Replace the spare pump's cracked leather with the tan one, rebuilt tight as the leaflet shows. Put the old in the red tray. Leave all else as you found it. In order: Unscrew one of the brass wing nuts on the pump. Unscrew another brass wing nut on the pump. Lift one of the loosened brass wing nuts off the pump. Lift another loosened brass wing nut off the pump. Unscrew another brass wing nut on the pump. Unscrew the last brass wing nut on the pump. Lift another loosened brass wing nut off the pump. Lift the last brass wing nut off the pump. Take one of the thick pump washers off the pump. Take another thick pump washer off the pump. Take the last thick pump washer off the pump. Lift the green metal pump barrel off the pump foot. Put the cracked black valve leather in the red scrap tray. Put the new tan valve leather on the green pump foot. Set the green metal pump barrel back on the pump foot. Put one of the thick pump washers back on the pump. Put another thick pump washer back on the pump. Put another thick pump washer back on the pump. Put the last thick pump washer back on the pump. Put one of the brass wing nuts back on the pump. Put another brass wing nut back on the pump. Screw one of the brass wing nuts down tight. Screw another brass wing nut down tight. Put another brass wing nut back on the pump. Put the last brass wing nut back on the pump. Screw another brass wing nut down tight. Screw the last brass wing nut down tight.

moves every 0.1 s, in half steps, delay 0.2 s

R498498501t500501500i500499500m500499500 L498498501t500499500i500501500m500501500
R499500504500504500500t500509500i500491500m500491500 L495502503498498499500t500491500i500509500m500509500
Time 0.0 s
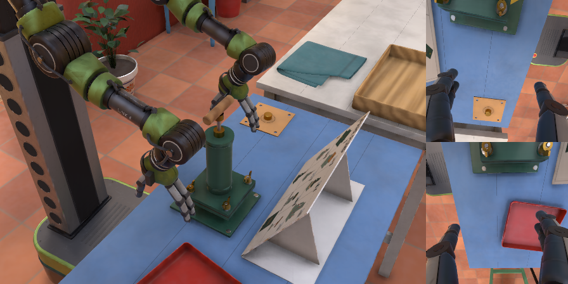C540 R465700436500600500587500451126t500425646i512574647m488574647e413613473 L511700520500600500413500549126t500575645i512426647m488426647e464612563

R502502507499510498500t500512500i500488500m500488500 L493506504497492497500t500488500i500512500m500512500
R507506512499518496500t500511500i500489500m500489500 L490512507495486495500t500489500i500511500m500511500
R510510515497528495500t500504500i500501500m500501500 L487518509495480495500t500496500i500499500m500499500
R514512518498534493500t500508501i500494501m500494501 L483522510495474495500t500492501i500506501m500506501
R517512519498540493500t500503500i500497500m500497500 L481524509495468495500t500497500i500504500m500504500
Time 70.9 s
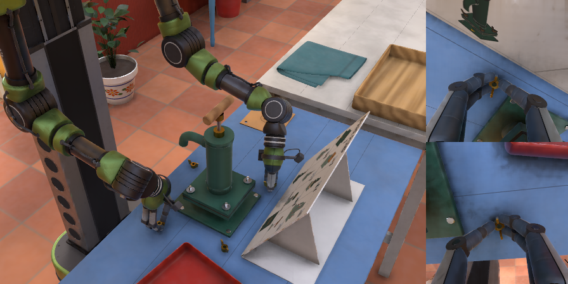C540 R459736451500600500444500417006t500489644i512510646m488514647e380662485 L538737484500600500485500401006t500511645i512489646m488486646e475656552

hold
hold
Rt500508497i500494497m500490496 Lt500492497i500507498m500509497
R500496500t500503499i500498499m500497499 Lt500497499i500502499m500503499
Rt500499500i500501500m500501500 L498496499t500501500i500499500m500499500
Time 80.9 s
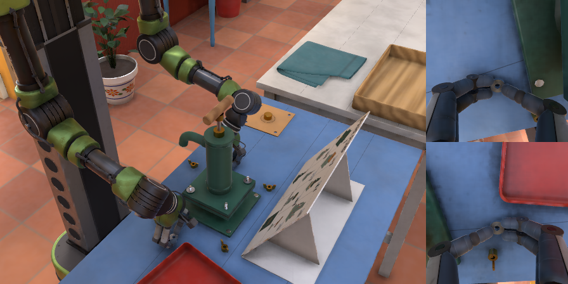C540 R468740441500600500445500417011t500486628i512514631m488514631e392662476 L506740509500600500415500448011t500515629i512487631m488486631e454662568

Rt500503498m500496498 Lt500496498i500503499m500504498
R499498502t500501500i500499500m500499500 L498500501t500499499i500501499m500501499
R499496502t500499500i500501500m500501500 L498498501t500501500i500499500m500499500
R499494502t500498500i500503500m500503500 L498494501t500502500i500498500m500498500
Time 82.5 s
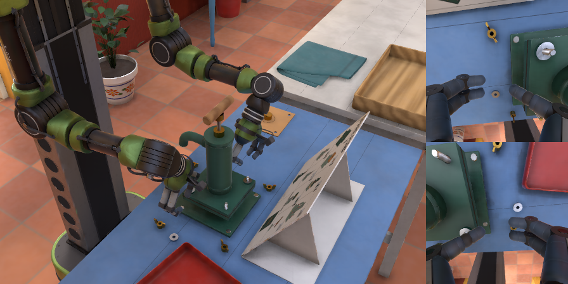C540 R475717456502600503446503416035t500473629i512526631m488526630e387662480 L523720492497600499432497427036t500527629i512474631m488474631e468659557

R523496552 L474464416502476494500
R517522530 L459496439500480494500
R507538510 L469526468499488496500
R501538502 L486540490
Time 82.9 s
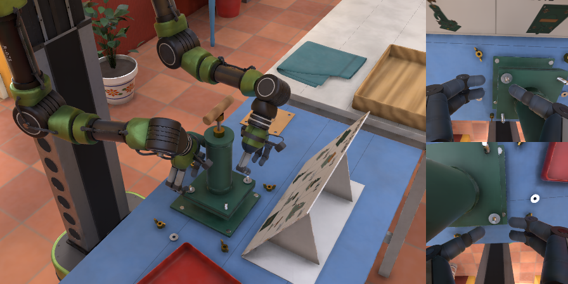C540 R479714467502600503445504417035t500473629i512526631m488526630e387662480 L522713476499600501443500418036t500527629i512474631m488474631e470657551

R498532499 L499542504
R498528501 L501538504
R498518501 L499524504
hold
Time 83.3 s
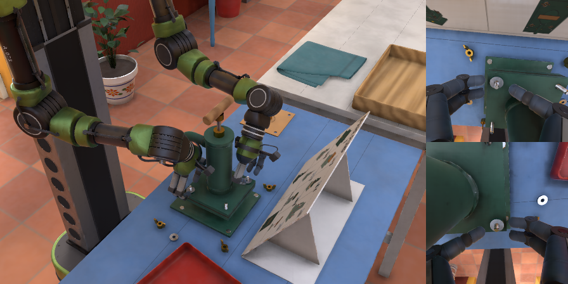C540 R480721467502600504445505417035t500473629i512526631m488526630e387662480 L520720475500600500445500417036t500527629i512474631m488474631e469657551

hold
hold
Rt500504500i500495499m500496500 Lt500496500i500505499m500505499
Rm500495500 Lt500495500
Rt500504500i500495499 Li500505499m500505499
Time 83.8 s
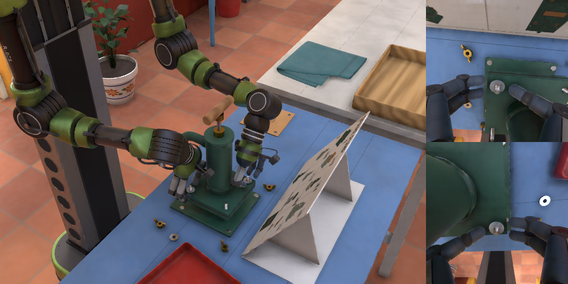C540 R479722467503600504445505417035t500473629i512526631m488526630e387662480 L520722475500600500444500417036t500527629i512474631m488474631e469657551

Rt500504500i500495500m500495500 Lt500495500i500505500m500505500
Rt500504500i500496500m500495500 Lt500495500i500505500m500505500
Rt500504500i500496500m500495500 Lt500495500
Rt500504500i500495500m500495500 Lt500495500i500505500m500505500
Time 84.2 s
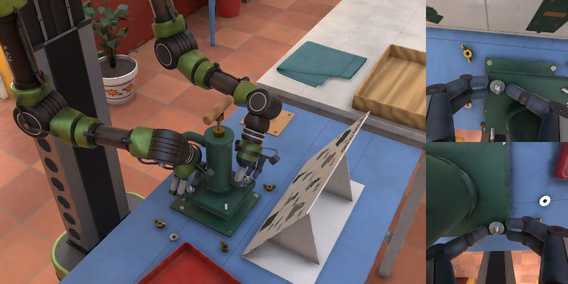C540 R479722467503600504445505417024t500478629i512520630m488520630e387662480 L520722475500600500444500417024t500521629i512480630m488480630e469657551

Rt500504500m500495500 Lt500495500i500505500m500505500
Rt500504500i500496500m500495500 Lt500501500m500505500
Rt500504500i500495500m500495500 Lt500501500i500505500m500505500
Rt500499500m500501500 Lt500498499i500501499m500501499
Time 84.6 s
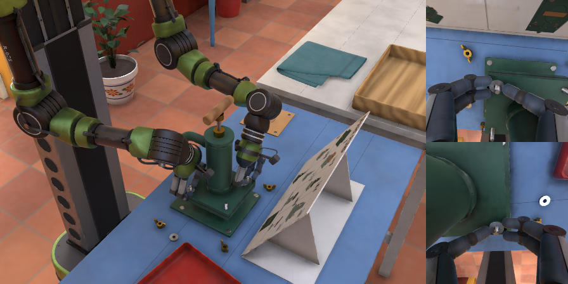C540 R479722467503600504445505417014t500483629i512515630m488514630e387662480 L520722475500600500444500417014t500516630i512485631m488485631e469657551

Rt500501499i500499499m500499499 Lt500495498i500501499m500501499
Rt500502498i500499498m500498498
Rt500505498i500497498m500496498 L500498500i500502499m500502499
R499492502t500503499i500498499m500498499 L500490500t500497499
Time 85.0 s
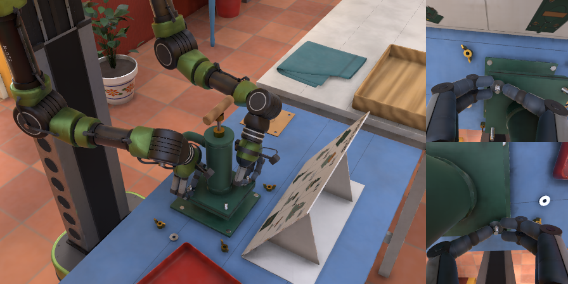C540 R479722467503600504445505417012t500484628i512513631m488513630e387662480 L520722475500600500444500417012t500515629i512486631m488486631e469657551

R499484502 L499480502t500496498i500503498m500503498
R499478502 L498470499m500504498
R499474502 L496466501t500495498i500504498
R500472500 L503460505
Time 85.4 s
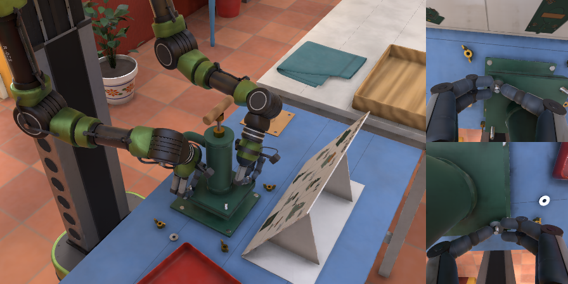C540 R480720467502600504445505417011t500485628i512514630m488513630e387662480 L520720475500600500444500417011t500514628i512486630m488486631e469657551

R500472500 L512460516499498502500
R488474499 L522476546
R471484498 L521500574499496504500
R453504497 L496524601
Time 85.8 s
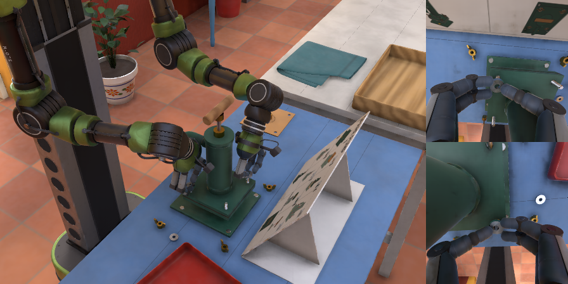C540 R480716467503600504445505417011t500485629i512514630m488513630e387662480 L521713476500600500445500417011t500514629i512486630m488486631e469657552

R440528500498500501500 L467536609
R431548501 L438544609
R426562504495500503500 L424544601
R425566502 L417546595502502499500
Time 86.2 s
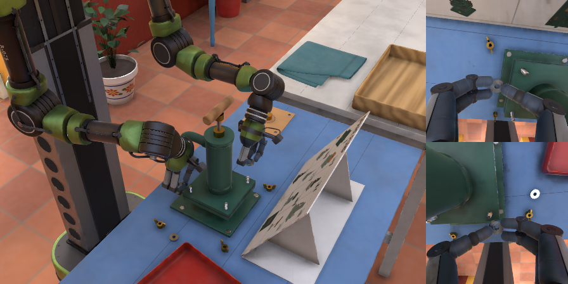C540 R472717466502600503445504417011t500485629i512514630m488513630e379662483 L520717493498600499446498416011t500514629i512486630m488486631e460661563

R425564502495500503500 L416548591
R430560499 L421552590501502496500
R440554500 L426554585
R460548501498500501500 L444556567
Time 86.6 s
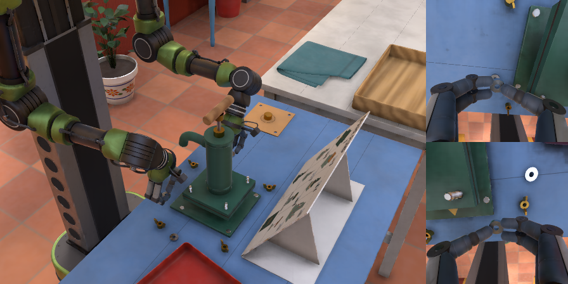C540 R459729466501600501445502417011t500485629i512514630m488513630e370660488 L506726510499600500445499416011t500514629i512486630m488486631e444662575

R481542501 L463558543
R494536500 L484552520502500501500
R500530500 L496544507
R500518500 L500526500
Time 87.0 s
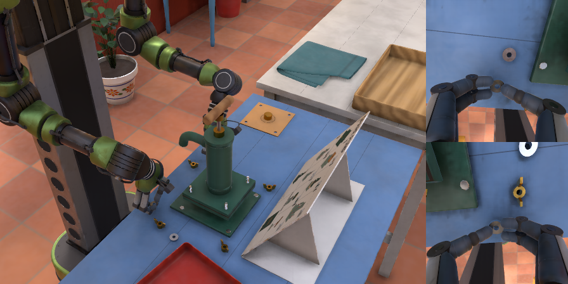C540 R452737466500600500445500417011t500485629i512514630m488513630e368660489 L497736520500600499445499416011t500514629i512486630m488486631e435661580

hold
hold
Rt500503499i500497499m500496498
hold
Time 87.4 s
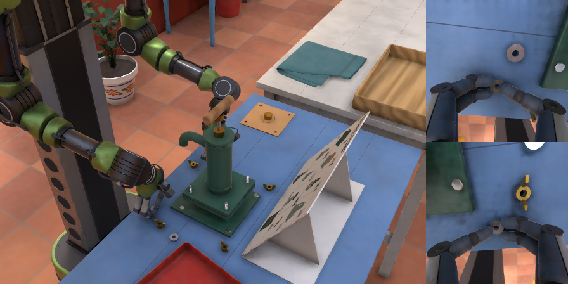C540 R453740466500600500445500417011t500485628i512514631m488513630e369660489 L497740521500600500445500416011t500514629i512486630m488486631e436661579

Lt500496498i500503499m500503499
Rt500501500i500499500m500499500 Lt500499500i500501500m500501500
R498498499t500499500i500501500m500501500 L499498502t500501500i500499500m500499500
Rt500497500i500502500m500502500 Lt500503500i500498500m500498500
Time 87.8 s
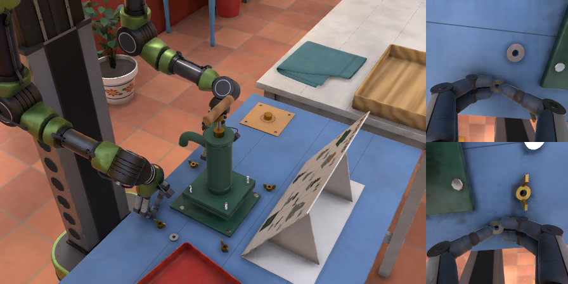C540 R453740466500600500445500417011t500485628i512514631m488513630e369660489 L497740521500600500445500416011t500514629i512486631m488486631e436661579

R500494500t500496500i500504500m500504500 L500494500t500504500i500496499m500496499
R499484502t500493500i500507500m500508500 L498484499498502499500t500506500i500494500m500494500
R498472501499500498500t500489501i500512500m500513500 L498472501497502497500t500512501i500488500m500488500
R498466501498494491500t500490501i500511500 L498464499491508495500
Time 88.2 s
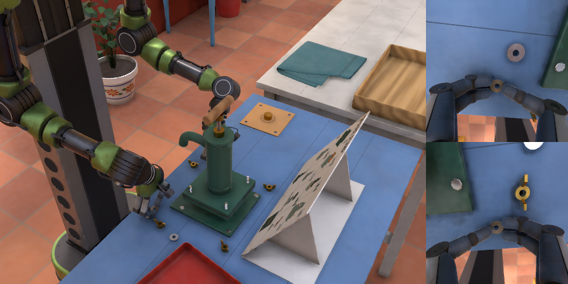C540 R453740466500600500445500417017t500482628i512516631m488516630e369660489 L497740521500600500445500416016t500517629i512484630m488483631e436661579

R502462501499490483500 L501462496484512491500
R511460499499484473500 L503464488475518487500t500504500
R517460499500480469500 L505466483469520485500
R520462495500478465500 L506468479468522482500
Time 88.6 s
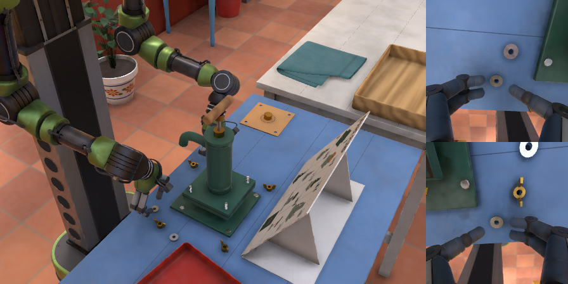C540 R453734466507600499448503415038t500472629i512527631m488527630e366659492 L497734520503600493441497419038t500528629i512473631m488473631e432660581

R524464494500478465500 L507470475466524482500
R524466494498478464500 L507472475466524482500
R526466495498478462500 L508472473466524482500
R527466493498476462500 L508470473466524482500
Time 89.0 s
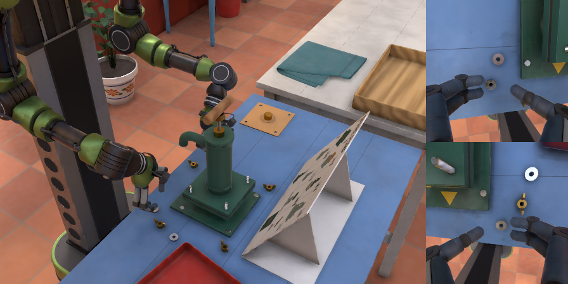C540 R457727465527596502461512409039t500471629i512528631m488528630e364658495 L498728516511596473430488430040t500529629i512472631m488472631e429660581

R527466493498476462500 L506470473466524482500
R529466494498478464500 L505468474466522482500
R529466494498478464500 L505468474466522482500
R529466492498478464500 L505468474466522482500
